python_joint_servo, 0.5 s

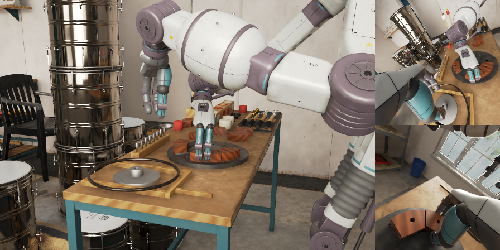R joints 59 20 -82 98 67 -55 -32, 448 192 43, 0 0 -100, -22 98 0, 46, tips 21 26 153, 30 91 154, 6 92 154. L joints 10 47 10 115 73 -81 -35, 520 401 215, 0 0 -100, -64 76 0, 50, tips 21 -23 153, 29 -93 154, 6 -93 154. Torso joints 540. Camera 103 1283 390, 34 -91 -22, -94 -35 1
right.servo_j([1.038, 0.342, -1.437, 1.712, 1.173, -0.956, -0.565])
right.gripper.move(0.046)
right.move_thumb(0.021, 0.026, 0.153)
right.move_index(0.030, 0.091, 0.154)
right.move_middle(0.006, 0.092, 0.154)
left.servo_j([0.177, 0.821, 0.178, 2.006, 1.280, -1.408, -0.614])
left.gripper.move(0.050)
left.move_thumb(0.021, -0.023, 0.153)
left.move_index(0.029, -0.093, 0.154)
left.move_middle(0.006, -0.093, 0.154)
torso.move(0.540)

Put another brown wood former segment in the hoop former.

right.servo_j([1.038, 0.343, -1.438, 1.711, 1.174, -0.956, -0.567])
right.gripper.move(0.052)
right.move_thumb(0.021, 0.020, 0.153)
right.move_index(0.030, 0.096, 0.154)
right.move_middle(0.005, 0.096, 0.154)
left.move_thumb(0.022, -0.023, 0.153)
left.move_index(0.029, -0.092, 0.154)
left.move_middle(0.005, -0.094, 0.154)
